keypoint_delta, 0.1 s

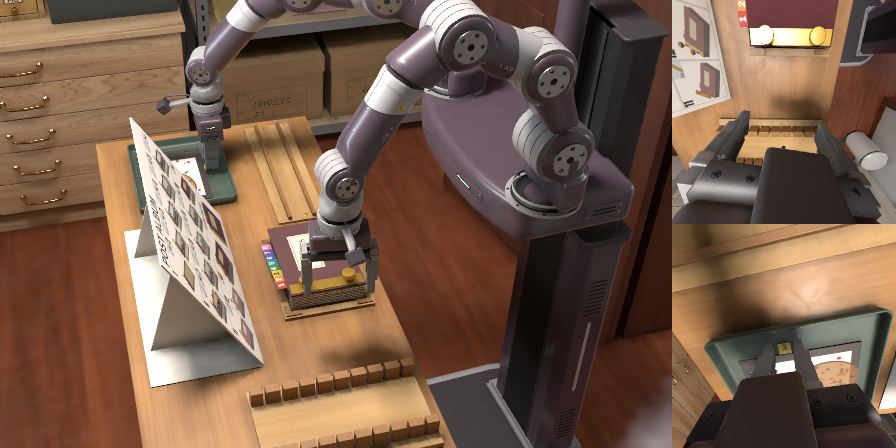R -249 1241 1750, -1 100 0, 26 0 -97, 28. L 23 1117 1220, 1 100 0, 100 -1 9, 94. Base. Camera 2129, 1 63 78, 100 -2 0

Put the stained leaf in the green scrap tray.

R504472501497501503501500494 L501500500500500500500499500 B500500500
